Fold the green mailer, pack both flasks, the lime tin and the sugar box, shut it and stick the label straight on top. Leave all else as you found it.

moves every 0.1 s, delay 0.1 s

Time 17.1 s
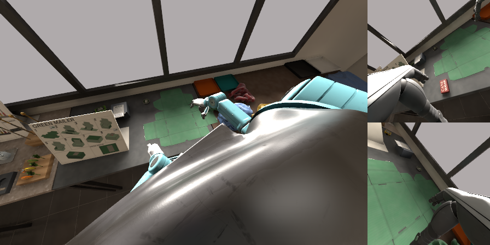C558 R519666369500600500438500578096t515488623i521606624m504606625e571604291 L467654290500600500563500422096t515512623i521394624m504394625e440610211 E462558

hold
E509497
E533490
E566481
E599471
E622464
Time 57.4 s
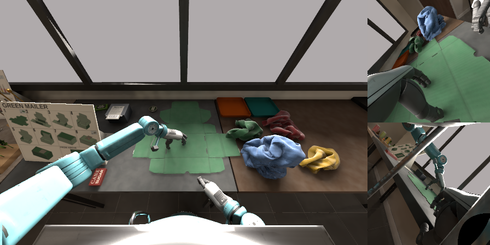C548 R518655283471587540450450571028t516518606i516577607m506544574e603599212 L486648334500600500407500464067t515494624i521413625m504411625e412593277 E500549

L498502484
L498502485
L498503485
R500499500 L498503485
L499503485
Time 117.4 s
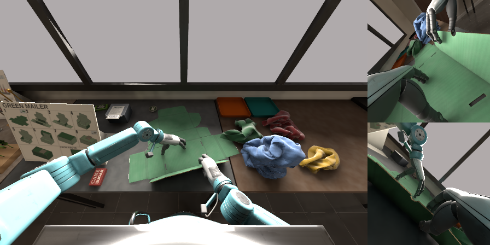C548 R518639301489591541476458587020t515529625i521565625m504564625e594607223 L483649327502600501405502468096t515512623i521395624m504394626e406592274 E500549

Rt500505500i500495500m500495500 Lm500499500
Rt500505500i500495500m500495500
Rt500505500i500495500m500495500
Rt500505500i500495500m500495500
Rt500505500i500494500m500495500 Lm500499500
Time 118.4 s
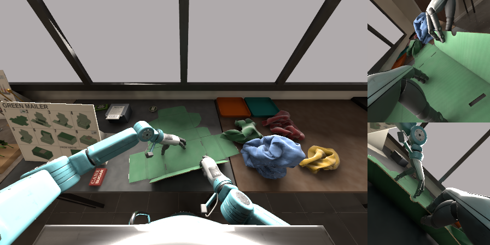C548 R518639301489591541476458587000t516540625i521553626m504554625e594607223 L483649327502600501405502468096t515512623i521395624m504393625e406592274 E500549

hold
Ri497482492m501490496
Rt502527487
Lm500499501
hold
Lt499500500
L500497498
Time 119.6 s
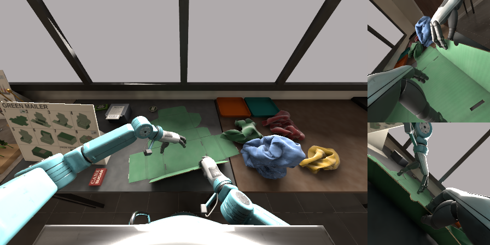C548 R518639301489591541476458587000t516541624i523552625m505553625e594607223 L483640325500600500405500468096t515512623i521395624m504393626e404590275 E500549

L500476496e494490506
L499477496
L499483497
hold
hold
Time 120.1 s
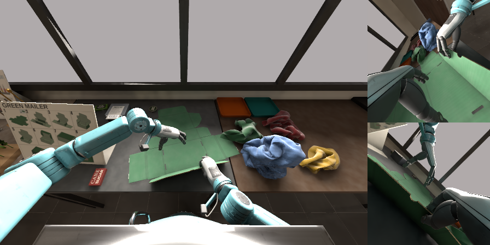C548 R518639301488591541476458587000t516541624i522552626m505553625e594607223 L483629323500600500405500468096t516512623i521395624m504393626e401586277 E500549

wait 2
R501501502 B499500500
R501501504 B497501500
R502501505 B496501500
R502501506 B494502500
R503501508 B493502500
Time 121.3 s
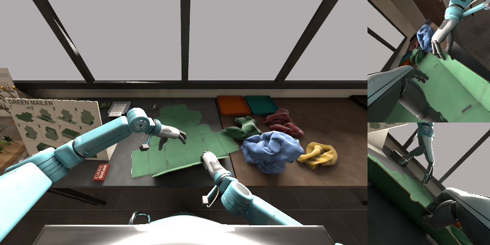C548 R520639308489591541476458587000t516541624i522552626m505553625e594607228 L483629323500600500405500468096t516512623i521395624m504393626e401586277 E500549

R504500515 B485504500
R504501516 B485504500
R505501515 B485504500
R505500516 B485504500
R505500516 B484504501
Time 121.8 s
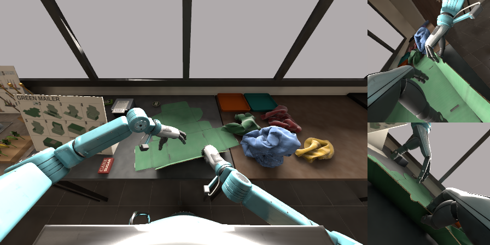C548 R522639315488591541476458587000t516541624i522552626m505553625e595606233 L483629324500600500405500468096t516512623i521395624m504393626e401586277 E500549

R505500516e502497513 B485505501
R504500515 B485505500
R503500515 B486504500
R503501514 B487503500
R504501513 B488503500
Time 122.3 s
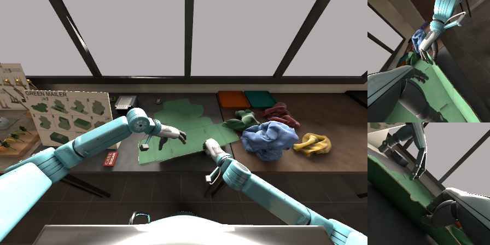C548 R525639324489591541476458587000t516541624i522552626m505553625e596605239 L483629323500600500405500468096t516512623i521395624m504393626e401586277 E500549

R504501512 B489503500
R503501510 B490503500
R503501509 B491503500
R502501507 B493502500
R501500505 B495501500
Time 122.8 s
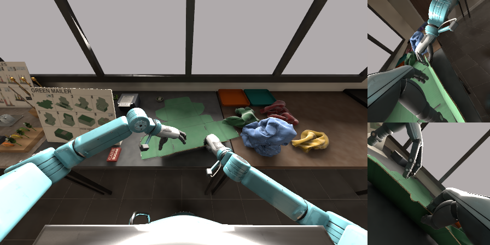C548 R526639330489591541476458587000t516541624i522552626m505553625e595605243 L483629323500600500405500468096t516512623i521395624m504393626e401586277 E500549

R501500504 B496501500
hold
hold
hold
R500501501
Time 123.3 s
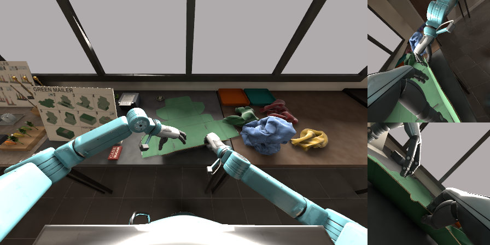C548 R527639331489591541476458587000t516541624i522552626m505553625e596605244 L483629324500600500405500468096t516512623i521395624m504393626e401586277 E500549

hold
hold
Rt504527487m500490494
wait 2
R498501496
R497501491500499500500
R495501489500498500500
R495501489
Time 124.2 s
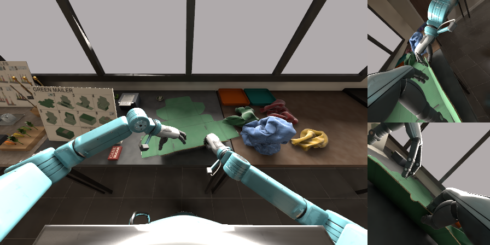C548 R526639329488591541475458587000t516541624i522552626m505552625e596605242 L483629323500600500405500468096t516512623i521395624m504393626e401586277 E500549

R495501489500499500500
R495500489500499500500
R495500490500498500500
R495500491
R493499493
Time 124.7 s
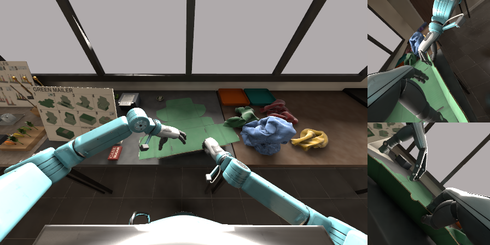C548 R523639323487590541473457586000t517540624i522553626m505552624e595605239 L483629323500600500405500468096t516512623i521395624m504393626e401586277 E500549

R490499495500499500500
R489499497i498481490m500492496
R489500498500499500500
R489500498500498500500
R488501497
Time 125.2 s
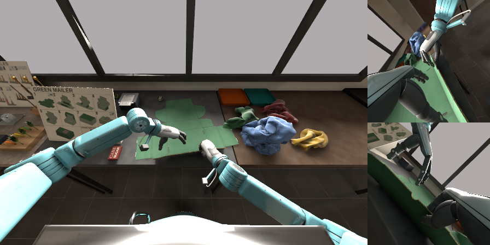C548 R519639321487590541472457586000t517541624i520553625m505552624e593607239 L483629323500600500405500468096t516512623i521395624m504393626e401586277 E500549

R488500497
R488500497499499500500
R489500498
R489500498500499500500
hold
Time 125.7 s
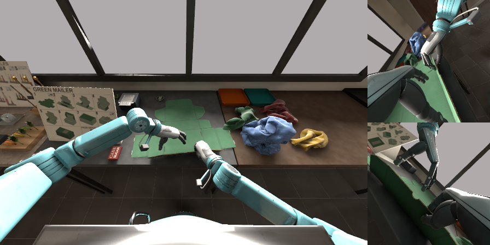C548 R513639320486591540470458585000t517541624i520553625m505551624e588609239 L483629323500600500405500468096t516512623i521395624m504393626e401586277 E500549

R498500499
R500500500
hold
Rt501527487m500494497
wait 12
Rt500526487i499479490m500494498
hold
hold
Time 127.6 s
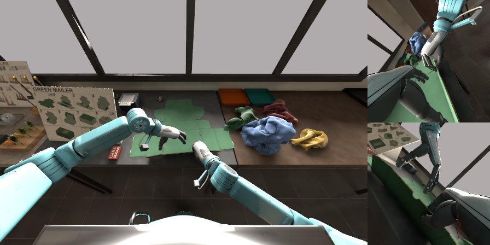C548 R511639319486591540469458585000t517541624i520554625m505551624e587610239 L483629323500600500405500468096t516512623i521395624m504393626e401586277 E500549

hold
hold
hold
hold
hold
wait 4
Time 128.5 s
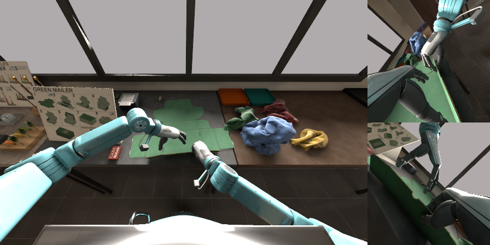C548 R511639319486591540470458585000t517541624i522553626m505551625e587610239 L483629323500600500405500468096t516512623i521395624m504393626e401586277 E500549

hold
hold
hold
Rt498526487m500495497
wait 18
R496500499e499500504 L500500498
R491501499 L499500496
R488501498 L498500495
R487500496500500500500 L498500494
R490500495500502500500 L499500494
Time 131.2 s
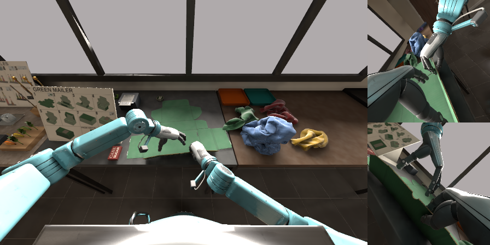C548 R507639318486591540470458585000t517541624i522553626m504551624e584611240 L483629321500600500405500468096t516512623i521395624m504393626e400586276 E500549

R494500495500503500500 L499500494
R497500494500504500500 L499500494
R499500493500505500500 L499500494
R499500493500505500500 L499500495
R499500494500505500500 L498500495
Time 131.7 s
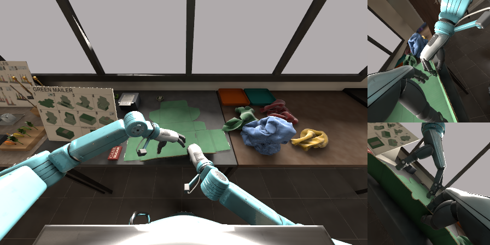C548 R505639316489591541476457587000t517541624i523553626m504552625e579613236 L482629319500600500405500468096t516512623i521395624m504393626e399586275 E500549

R500500494500505500500 L498499496
R500500493500505500500 L498499496
R500500492500505500500 L499500495
R500500492500505500500 L499500495
R501500492500505500500 L498501495
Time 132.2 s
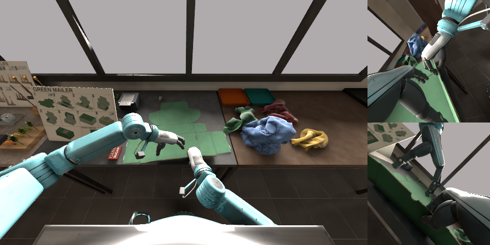C548 R505639312492590542484457589000t516541624i523553625m504553625e575614231 L481629316500600500405500468096t516512623i521395624m504393626e397586273 E500549

R501500491500505500500 L498501495
R501500491500505499500 L499501494
R500500492500505499500 L499500494
R500500495
hold
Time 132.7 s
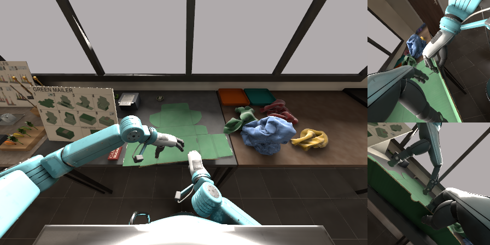C548 R506639308496590543492457590000t515541624i523552625m504553625e571615226 L481629313500600500405500468096t516512623i521395624m504393626e395586272 E500549

hold
hold
hold
hold
hold
Rt501526488i497480489m500491496
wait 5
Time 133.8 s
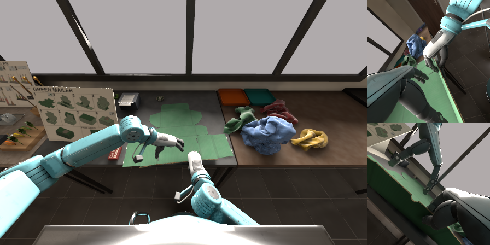C548 R506639308497590543492457590000t514540624i520552625m503553626e571615225 L481629313500600500405500468096t516512623i521395624m504393626e395586272 E500549

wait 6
Rt503526488i499481491m502490495
hold
hold
R500500500i498480490m500491496
hold
hold
hold
hold
hold
Rt502525489i498482491
Rt501513495i499491496m500496498
Rt500499500i499500500m500501500
Ri499501500
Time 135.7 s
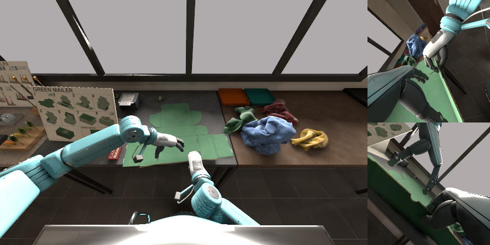C548 R506639308497590543492457590000t515540624i522552625m505553626e571615225 L481629313500600500405500468096t516512623i521395624m504393626e395586272 E500549

Rt500499500i500502500m500502500
Rt500498500i500502500m500502500
Rt500497500i500503500m500503500
Rt500490500i500509500m500509500
Rt500486500i500514500m500513499
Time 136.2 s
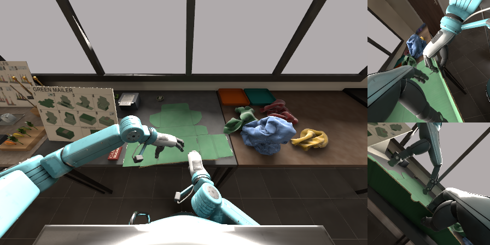C548 R506639308497590542492457590008t515535624i521557625m505558626e571615225 L481629313500600500405500468096t516512623i521395624m504393626e395586272 E500549

Rt500483500i500518500m499513499
Ri500514500m499514500
Rm499509500
hold
hold
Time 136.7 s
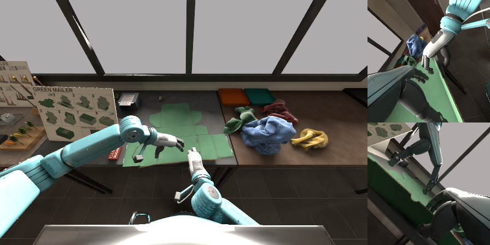C548 R506639308497590542492457590042t515519624i521575625m504575625e571615225 L481629313500600500405500468096t516512623i521395624m504393626e395586272 E500549

hold
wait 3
R500485500e499500504 L502500501500501500500
R500478500 L503500502500502500500
R500485500
R500496500499501500500 L500500500500501500500
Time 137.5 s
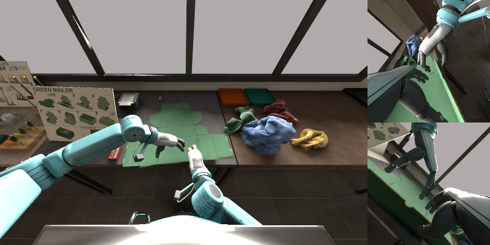C548 R506633308497590543492457590043t515518624i521576625m504576625e571615226 L481629314500600500405500469096t516512623i521395624m504393626e396586272 E500549

L500500500
hold
hold
Rt509505501i500508500m500503501
Rt537523495i501523498m500520503
Rt552544481i504547488m500546498
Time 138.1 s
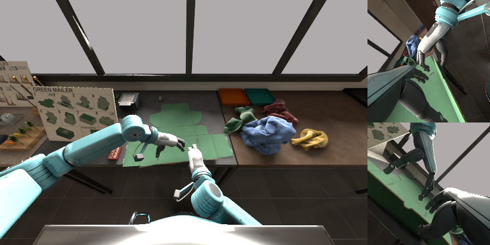C548 R506633308497591542493458590043t516518625i521577625m504576625e570615226 L481629314500600500405500470096t516512623i521395624m504393626e396586273 E500549

Rt544562463i505552479m500562485
Rt509568453i504540478m500551480
Rt491547465
Rt485524483i501509492m500511491
Rt488510495i501507493m500509491
